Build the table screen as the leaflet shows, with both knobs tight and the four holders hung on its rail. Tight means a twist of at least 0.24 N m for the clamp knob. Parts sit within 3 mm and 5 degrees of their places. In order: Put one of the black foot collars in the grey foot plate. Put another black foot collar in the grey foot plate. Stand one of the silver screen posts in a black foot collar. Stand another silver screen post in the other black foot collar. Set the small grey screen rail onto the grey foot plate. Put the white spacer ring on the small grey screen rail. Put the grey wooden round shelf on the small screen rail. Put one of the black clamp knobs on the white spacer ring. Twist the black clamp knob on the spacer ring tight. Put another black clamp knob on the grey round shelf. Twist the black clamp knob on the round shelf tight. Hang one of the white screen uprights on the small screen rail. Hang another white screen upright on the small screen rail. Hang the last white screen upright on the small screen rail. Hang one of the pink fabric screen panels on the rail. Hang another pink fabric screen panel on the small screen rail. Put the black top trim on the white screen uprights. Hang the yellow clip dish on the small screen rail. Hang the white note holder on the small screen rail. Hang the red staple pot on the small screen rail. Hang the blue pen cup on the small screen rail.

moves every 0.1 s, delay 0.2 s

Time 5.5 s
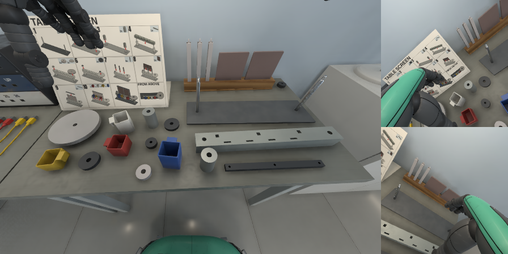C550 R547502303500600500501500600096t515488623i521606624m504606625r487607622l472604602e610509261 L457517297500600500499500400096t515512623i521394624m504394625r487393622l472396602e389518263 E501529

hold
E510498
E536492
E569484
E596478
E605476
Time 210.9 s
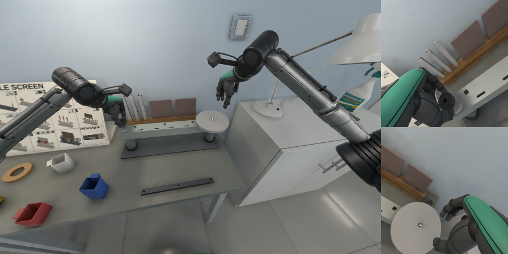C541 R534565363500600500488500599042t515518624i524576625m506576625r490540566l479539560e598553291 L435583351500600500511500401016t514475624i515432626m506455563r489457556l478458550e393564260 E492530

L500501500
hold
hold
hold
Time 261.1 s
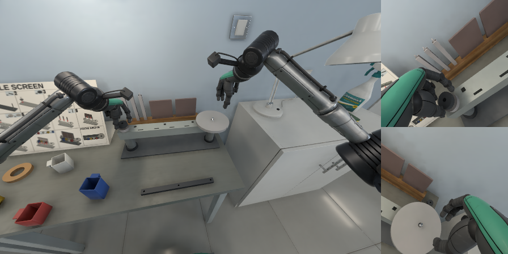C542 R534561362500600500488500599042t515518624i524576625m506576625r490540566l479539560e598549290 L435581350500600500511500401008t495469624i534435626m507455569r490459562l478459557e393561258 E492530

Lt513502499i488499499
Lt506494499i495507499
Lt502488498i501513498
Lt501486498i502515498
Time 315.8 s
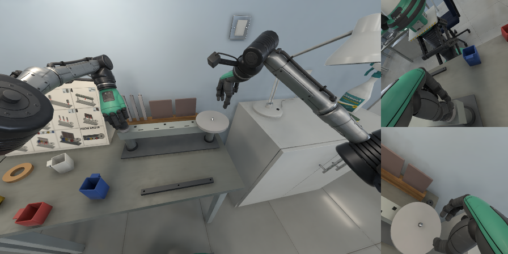C541 R534565363500600500488500599042t515518624i524576625m506576625r490540566l479539560e598553291 L431586346500600501456500590000t518465625i517451625m506456574r490460566l479461559e432531289 E492530

Lt499492497i501507498m500500498r500500499l500500499
Lt499488496i501511496m500500497r500500498l500500498
L500494499500498500500t499493497i501505498
L498488498500494500500t498507499i499490501m500500501l501500500
L498485498500490500500t498519500i498475501m500500502r500500502l500500501
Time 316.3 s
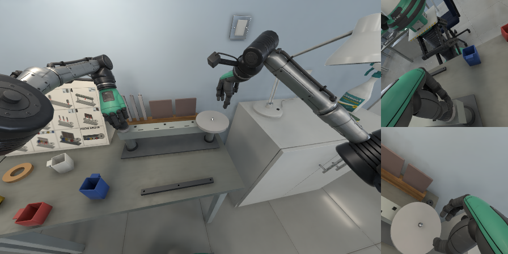C542 R534561362500600500488500599042t515518624i524576625m506576625r490540566l479539560e598549290 L431582346500600500456500590000t517461625i517451625m506456572r490460565l479461558e432527289 E492530

L499487499499487500500t499521500i498472501m500500502l500500502
L501489501499485500500t499515500e487496496
L501491502500483500500m500500501e483495494
L501493503500482500500e482493493
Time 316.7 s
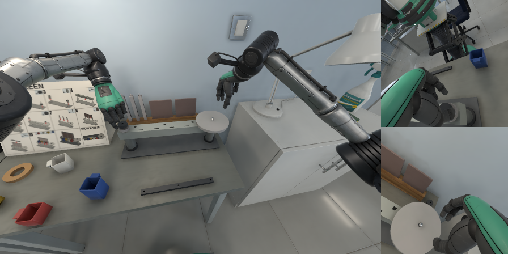C541 R534565363499600500488500599042t515518624i524576625m506576625r490540566l479539560e598553291 L431580346500600500443500582023t515480625i515428626m506456574r490460566l479461559e428527288 E492530

L502493502500482500500e482492492
L503498501500482500500e479496491
L502495503501482500500e478494489
L501498501500482500500e479496489
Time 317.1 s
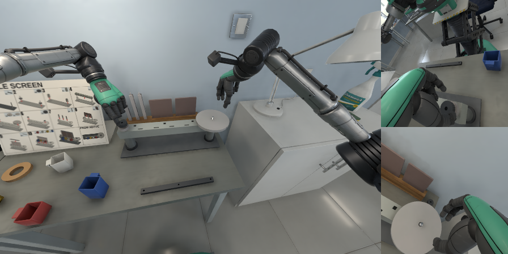C542 R534560362500600500488500599042t515518624i524576625m506576625r490540566l479539560e598549290 L432573346499600499424500565029t515484624i515423626m506456574r490460566l479461560e421520285 E492530

L502501501500482499500e479499489
L502500502500482499500e478499487
L501498502501482499500e478498486
L501500500500482500500e478502486
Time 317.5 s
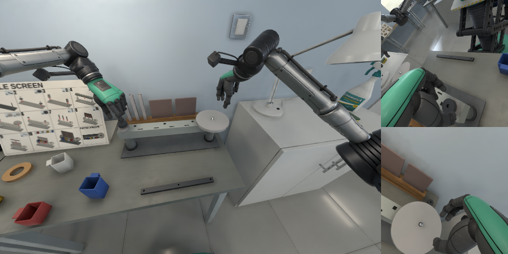C541 R534564363500600500488500599042t515518624i524576625m506576625r490540566l479539560e598553291 L432577348500600499410500543029t515484624i515423626m506456574r490460566l479461560e413522281 E492530

L501497501500482500500e480501486
L501499501500482500500e481503486
L501497502501482500500e481502485
L501498500501482500500
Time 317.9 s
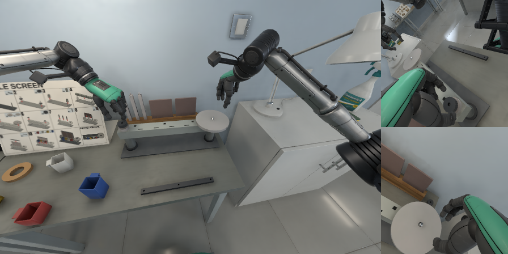C542 R534560362500600500488500599042t515518624i524576625m506576625r490540566l479539560e598549290 L433573348499600499402500519029t515484624i515423626m506456574r490460566l479461560e404518275 E492530

L501500500500482500500
L501498501500482499500
L501499501500482499500
L501499501501482500500
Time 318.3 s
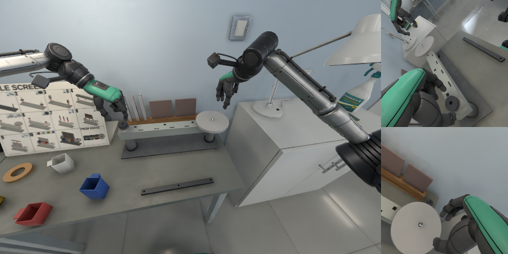C541 R534565363500600500488500599042t515518624i524576625m506576625r490540566l479539560e598553291 L433577349499600499400499493029t515484624i515423626m506456574r490460566l479461560e397523270 E492530

L501499500501482500500
L501499500500482500500
L501499500500483500500e492492488
L501500501500483500500e494491489
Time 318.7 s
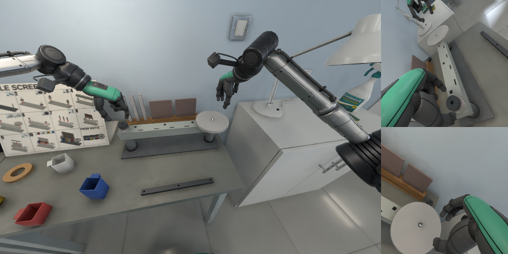C541 R534565363499600500488500599042t515518624i524576625m506576625r490540566l479539560e598553291 L434577349500600500405500468029t515484624i515423626m506456574r490460566l479461560e392522265 E492530

L501500501500482500500e494493489
L500499500500482500500e495492489
L501501499501482500500e495494491
L501501500501482500500e494497490
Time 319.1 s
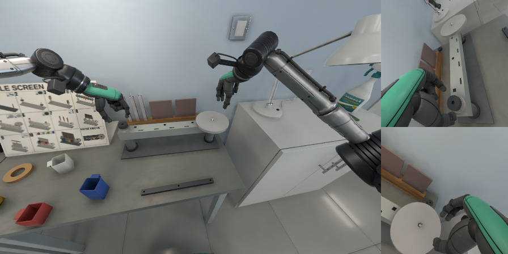C542 R534564358499600500488500599042t515518624i524576625m506576625r490540566l479539560e598552286 L433575344500600499417500445029t515484624i515423626m506456574r490460566l479461560e389518254 E492530

L501499501500482500500e496496492
L501499501500482500500e498495494
L501501500500482500500e498497495
L501501500500482500500e497498494
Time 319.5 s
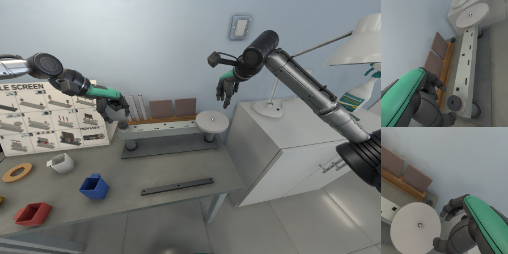C542 R534561362500600500488500599042t515518624i524576625m506576625r490540566l479539560e598549290 L434573349500600500433500426029t515484624i515423626m506456574r490460566l479461560e388513255 E492530

L501501500500482500500e498498496
L501500500500482500500e499499498
L501502500500482500500e499501499
L500502501500482500500e501499501
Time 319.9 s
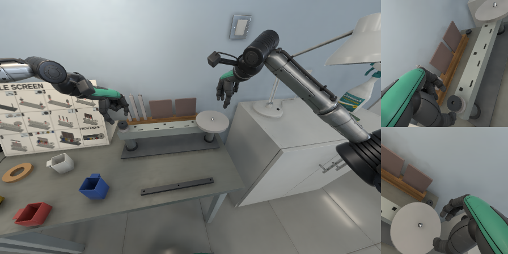C542 R534560362500600500488500599042t515518624i524576625m506576625r490540566l479539560e598549290 L435573350500600500454500411029t515484624i515423626m506456574r490460566l479461560e387512253 E492530

L501501501500482500500e502498502
L501501500500482500500e502500503
L501501500500482500500e502501504
L501502500500482500500e504497505
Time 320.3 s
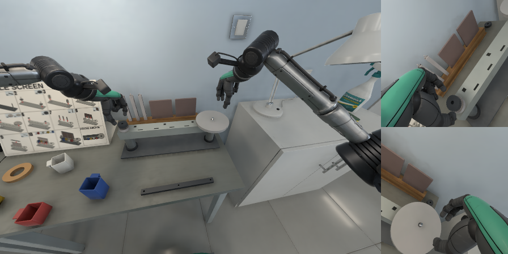C542 R534561362500600500488500599042t515518624i524576625m506576625r490540566l479539560e598549290 L435574350501600500478500402029t515484624i515423626m506456574r490460566l479461560e387511253 E492530

L501502500500482501500
L501502500500483501500
L500502501500485500500
L500502500500488500500
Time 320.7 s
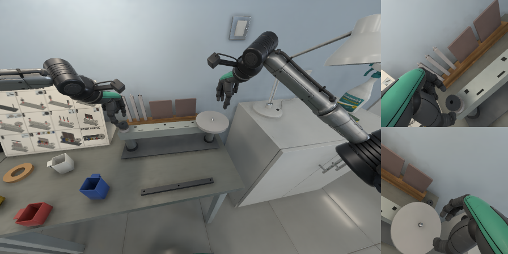C541 R534565363500600500488500599042t515518624i524576625m506576625r490540566l479539560e598553291 L435579351500600500504500400029t515484624i515423626m506456574r490460566l479461560e388515256 E492530

L500501499500491500500
L500500499500495500500
L500499500
hold
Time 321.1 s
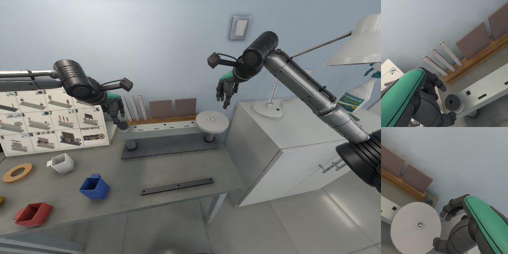C541 R534565363500600500488500599042t515518624i524576625m506576625r490540566l479539560e598553291 L435580351501600500520500402029t515484624i515423626m506456574r490460566l479461560e390514258 E492530

hold
L500502500
L500504500
L500506500
L500507500
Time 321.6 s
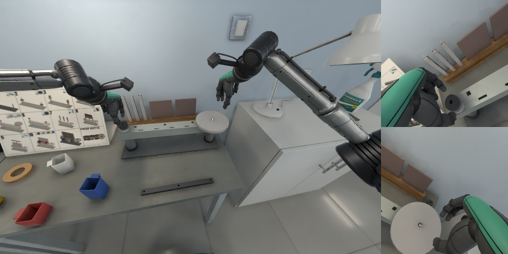C541 R534565363500600500488500599042t515518624i524576625m506576625r490540566l479539560e598553291 L435580351500600500520500402029t515484624i515423626m506456574r490460566l479461560e390514258 E492530

L499508500
L499508500
L499507500
L500506499
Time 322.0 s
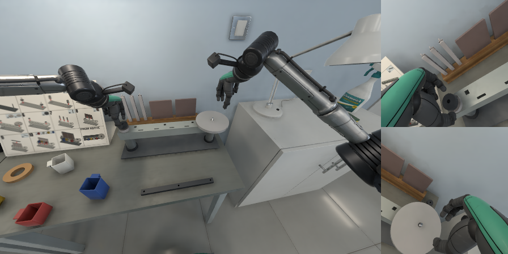C541 R534565363500600500488500599042t515518624i524576625m506576625r490540566l479539560e598553291 L435582351500600500520500402029t515484624i515423626m506456574r490460566l479461560e390515259 E492530

L500505499e499505501
L500503499e498508501
hold
L500500500
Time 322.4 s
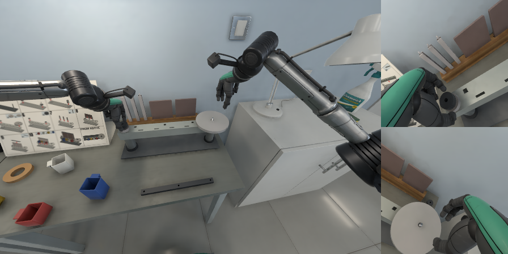C541 R534565363500600500488500599042t515518624i524576625m506576625r490540566l479539560e598553291 L435585351500600500520500402029t515484624i515423626m506456574r490460566l479461560e390516259 E492530

hold
hold
Lt500497500i499504499
Lt500494500i499506499
Li500506500
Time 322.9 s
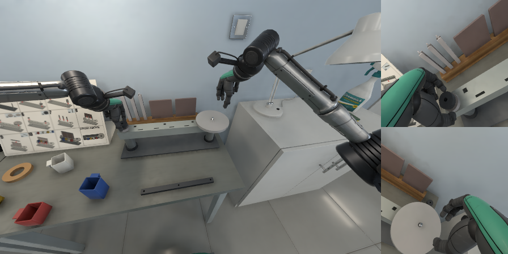C542 R534560362500600500488500599042t515518624i524576625m506576625r490540566l479539560e598549290 L435582350500600500520500402029t515484624i515423626m506456574r490460566l479461560e390513259 E492530

Lt500496500i500505500
Lt500497500i500499500
Lt500497500i500499500
Lt500496500
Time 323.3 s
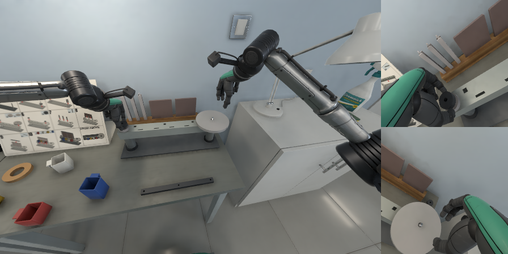C542 R534560362500600500488500599042t515518624i524576625m506576625r490540566l479539560e598549290 L435582350500600500520500402021t515478624i515428626m506456574r490460566l479461560e390513259 E492530

Lt500496500
Lt500496500
Lt501492498i501510498m500500499r500500499l500500499
Lt501486496i502517496m500500497r500500497l500500497
Lt501489497i502513497l501500497
Lt501488497i502513497m500500497r500500497
Lt501485496i502515497m500500497r500500497l501499497
Lt501482495i502518496m500500497r500500497
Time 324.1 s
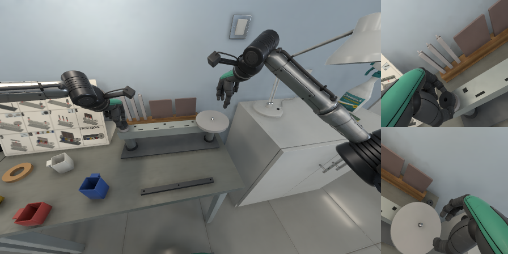C542 R534560362500600500488500599042t515518624i524576625m506576625r490540566l479539560e598549290 L435582350500600500520500402016t516473624i515429625m506456572r490460563l479461557e390513259 E492530

Lt501479494i502521495m500500497r500500497l500500498
Lt501477492i503523493m500500497r500500497l500500498
Lt502474491i504526492m500500497l500500498
Lt502473490i504527491m500500497r500499498l500499498
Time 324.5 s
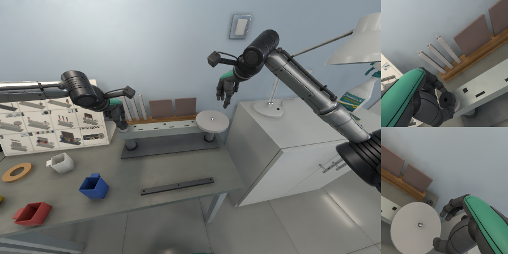C542 R534560362500600500488500599042t515518624i524576625m506576625r490540566l479539560e598549290 L435582350500600500520500402015t516473624i515429625m506456568r490460560l479460554e390513259 E492530

L500499500500501500500m500500497r500499498
L500499500500503500500m500499498l500499499
L500499500500504500500
L499500500500505500500m500499499r499499499l500499499
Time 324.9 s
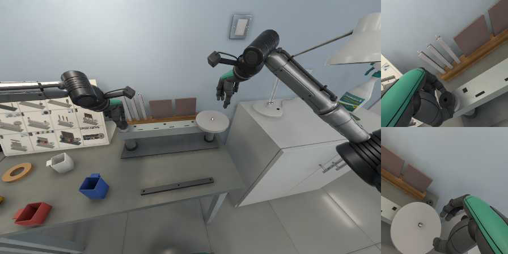C542 R534560362500600500488500599042t515518624i524576625m506576625r490540566l479539560e598549290 L435582350500600500519500402015t516473624i514429625m506456564r490459557l479459552e390513259 E492530

L499500500500505500500
L500500500500505500500
L500499501500505500500t499474491r500498499
L500499500500505500500
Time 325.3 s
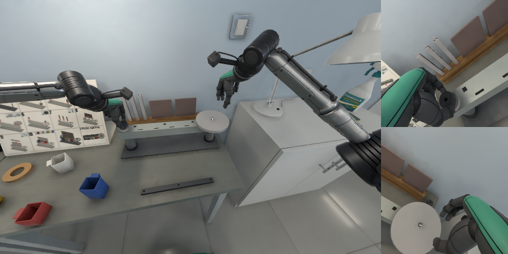C542 R534560362500600500488500599042t515518624i524576625m506576625r490540566l479539560e598549290 L434582350500600500513500401015t518472624i514429625m506455563r490458556l478458551e389514258 E492530

L500499500500505500500
L500500500500506500500
L500500500500506500500t497473490
L500500500500505500500
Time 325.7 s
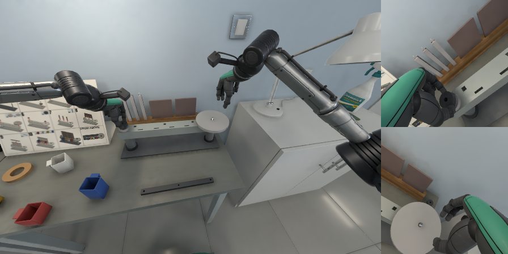C542 R534560362500600500488500599042t515518624i524576625m506576625r490540566l479539560e598549290 L434582350500600500507500400015t518473624i514429625m506455563r490457556l478458551e388514257 E492530

L500500500500505500500
L499499500500505500500
L498499500500505500500
L498499500500505500500
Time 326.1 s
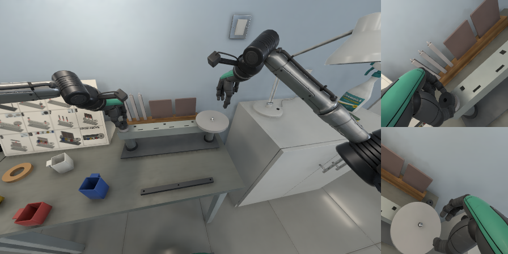C542 R534560362499600500488500599042t515518624i524576625m506576625r490540566l479539560e598549290 L435582350500600500499500400015t518473624i514430625m506455563r490457556l478458551e387515257 E492530

L498499500500506500500t496474490
L498500500500506500500
L498500500500505500500
L498499501500505500500t494475491
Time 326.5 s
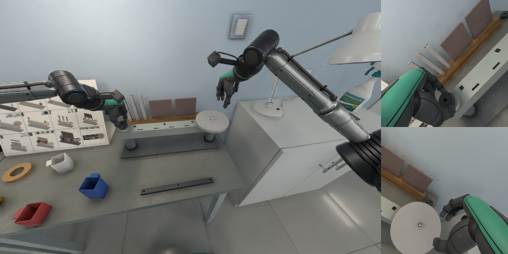C542 R534560362499600500488500599042t515518624i524576625m506576625r490540566l479539560e598549290 L435582350500600500493500400015t519472624i514430625m506455563r490457556l478458551e387516256 E492530

L498499501500505500500
L498499501500505500500
L497499501500504500500
L497499501500503500500t493475491i505526491
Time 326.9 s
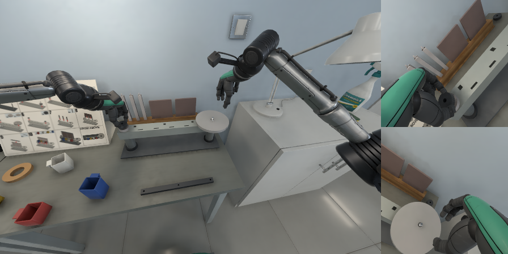C541 R534564363499600500488500599042t515518624i524576625m506576625r490540566l479539560e598553291 L435586351500600500485500401014t519472624i514431625m506455563r490457556l478458551e386521256 E492530

L497499501500503501500
Lt492474490
L497500500500502500500
L497500500501502500500
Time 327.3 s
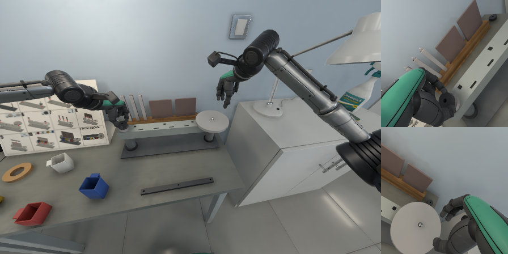C541 R534564363499600500488500599042t515518624i524576625m506576625r490540566l479539560e598553291 L435586351500600499481499402014t519473624i516432625m506455563r490457556l478458551e386521256 E492530

L497500501500503500500
Le501497500
L497500501500502500500t491474490
L497500500500502500500
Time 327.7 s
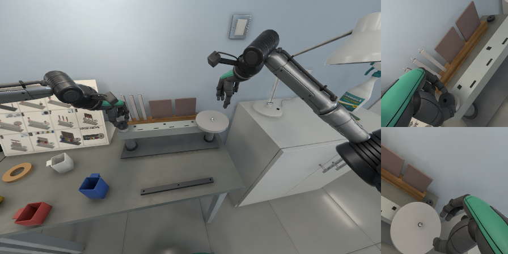C541 R534564363499600500488500599042t515518624i524576625m506576625r490540566l479539560e598553291 L435586351500600500480500402014t519473624i517432625m506455563r490457556l478458551e386521256 E492530

L497500500500502500500
L497500501500502500500
L497500501500503500500
L497500501500504501500
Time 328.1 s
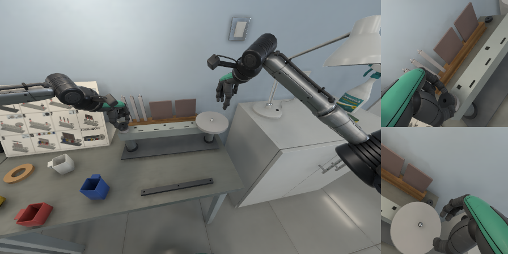C541 R533564358499600500488500599042t515518624i524576625m506576625r490540566l479539560e598552286 L434585345500600500478500402014t518472624i517432625m506455563r490457556l478458551e386520250 E492530

L497500501500505501500
L497500501500506500500
L496500501500506500500
L496500501500506500500
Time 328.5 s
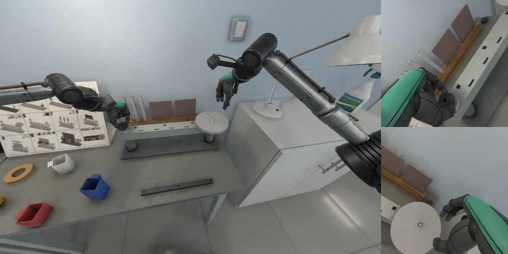C541 R533564358499600500488500599042t515518624i524576625m506576625r490540566l479539560e598552286 L434585345500600500473500404014t518472624i517432625m506455563r490457556l478458551e385521250 E492530

L497500501500506500500
L497500501500505500500t490474490
L497500501500505500500
hold
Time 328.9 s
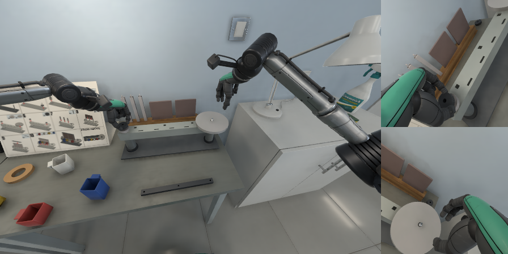C541 R533564358499600500488500599042t515518624i524576625m506576625r490540566l479539560e598552286 L434585345500600500466500406014t518472624i517432625m506455563r490457556l478458551e385522250 E492530

L496500501500503501500
hold
L497500502500502500500
L497500502500503500500
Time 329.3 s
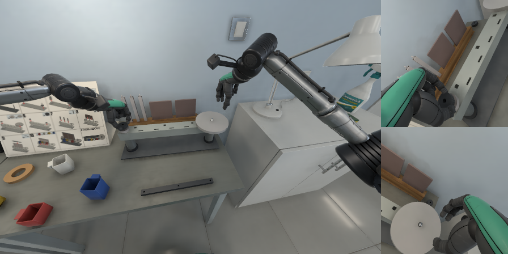C541 R533564358499600500488500599042t515518624i524576625m506576625r490540566l479539560e598552286 L434585345500600500462500407014t518472624i517432625m506455563r490457556l478458551e385522250 E492530

hold
L497500501500503500500
hold
L497500501500502500500
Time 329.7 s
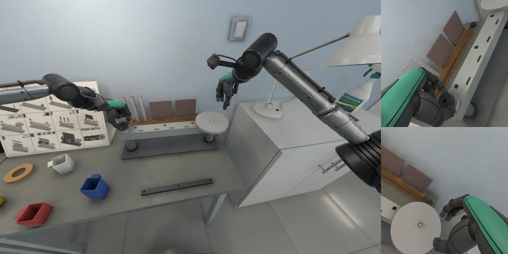C541 R533564358499600500488500599042t515518624i524576625m506576625r490540566l479539560e598552286 L434585345500600500460500408014t518472624i517432625m506455563r490457556l478458551e385523250 E492530

L497500501500502501500
L497500501500503501500
L497500502500504500500t489474490
L497500501500504500500
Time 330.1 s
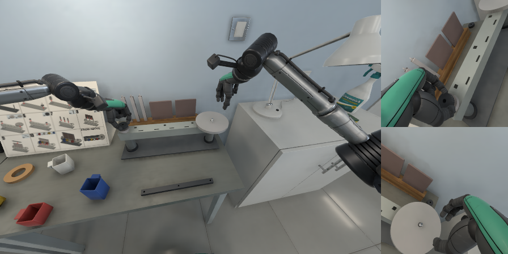C541 R533564358499600500488500599042t515518624i524576625m506576625r490540566l479539560e598552286 L434585345500600500458500409014t518472624i517432625m506455563r490457556l478458551e385523250 E492530

L497499501501505500500
L497500502501506500500
L496499502500506500500
L496499502500506501500
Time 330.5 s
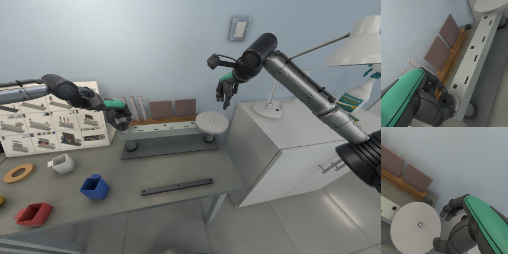C541 R533564358499600500488500599042t515518624i524576625m506576625r490540566l479539560e598552286 L434585345500600500453500412014t518472624i517432625m506455563r490457556l478458551e385524250 E492530

L496500502500505501500
L496499502500504500500
L499500500500499500500
hold
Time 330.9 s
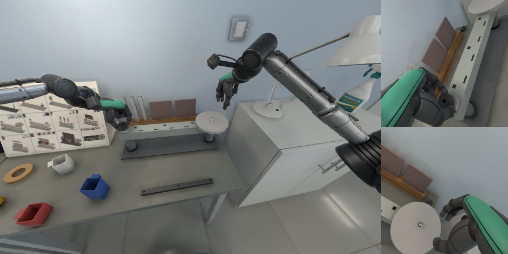C541 R533564358499600500488500599042t515518624i524576625m506576625r490540566l479539560e598552286 L434585345500600500448500415014t518472624i517432625m506455563r490457556l478458551e385524250 E492530

hold
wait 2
L497500502t494485495i502515495
Lt498497499i500503499
L497499502t500501500i500499500
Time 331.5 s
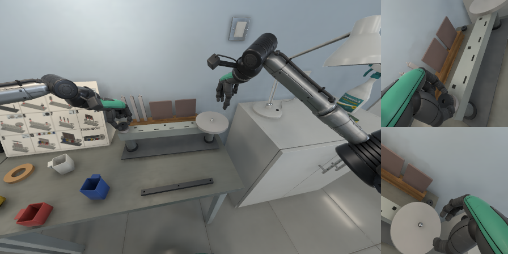C541 R533564358499600500488500599042t515518624i524576625m506576625r490540566l479539560e598552286 L435585345500600500450500414014t517472624i517432625m506455563r490457556l478458551e385524250 E492530

L497498502t499501500i500499500
L497494501t498501500i500498500
L498490501t497501500i500498500
L500491500t497508499i500492500m500501503r500502502l500501502
